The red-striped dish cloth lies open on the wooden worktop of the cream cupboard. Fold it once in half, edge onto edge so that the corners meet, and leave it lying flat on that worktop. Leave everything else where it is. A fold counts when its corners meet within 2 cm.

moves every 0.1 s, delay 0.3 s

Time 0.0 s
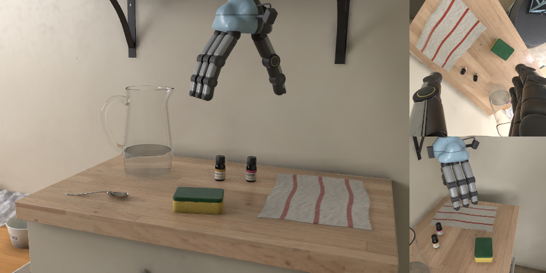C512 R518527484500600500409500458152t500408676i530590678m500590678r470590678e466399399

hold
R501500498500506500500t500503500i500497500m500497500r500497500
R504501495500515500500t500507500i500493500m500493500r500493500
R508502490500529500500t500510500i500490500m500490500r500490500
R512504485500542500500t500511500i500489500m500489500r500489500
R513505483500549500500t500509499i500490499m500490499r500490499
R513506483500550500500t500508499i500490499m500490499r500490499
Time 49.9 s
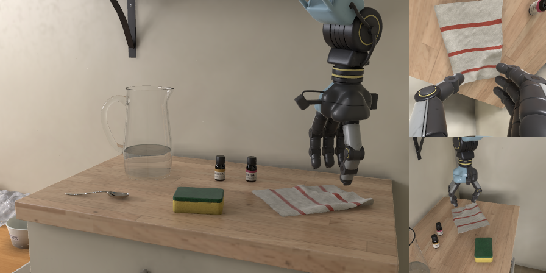C512 R567564478500599511490489599073t500453676i530548678m500549678r470549678e488430417

R463480498506500502500t500487500i500512500m500512500r500512500
R465484499505500502500t500490500i500509500m500509500r500509500
R472488499504499501500
R482492499
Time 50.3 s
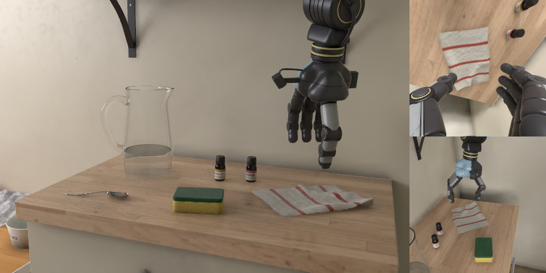C512 R553553478499598522490478597100t500438676i530561679m500561678r470561678e481415407

R491496499501500501500
R496498500
hold
hold
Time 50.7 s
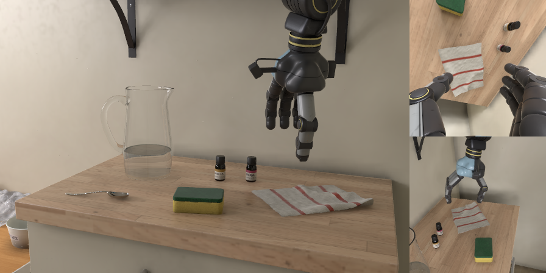C512 R544549478498597526490474596110t500432676i530566679m500566678r470566678e477409403

hold
hold
hold
hold
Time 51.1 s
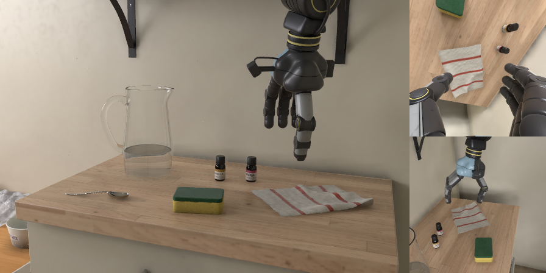C512 R544549478497597526490474596111t500432676i530566679m500566678r470566678e477409403

hold
hold
hold
hold
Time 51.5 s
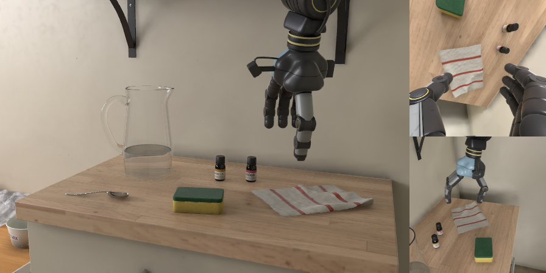C512 R544549478497597526490474596111t500432676i530566679m500566678r470566678e477409403

done
